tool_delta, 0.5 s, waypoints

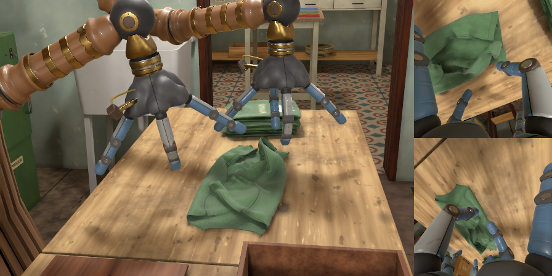R -81 386 975, 20 98 4, -16 -1 99, 33, tips 0 -27 179, 146 0 157, 0 26 179, -146 0 158. L 160 403 1166, 1 100 0, -7 0 100, 89, tips 0 54 179, 146 0 157, 0 -54 179, -146 0 157. Camera 500, -1 34 94, 100 3 0

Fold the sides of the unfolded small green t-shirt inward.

R500500500500500500501t500500500i499500501r501500500 L494493542499506528518t500508500i500500501m500491500r501500501
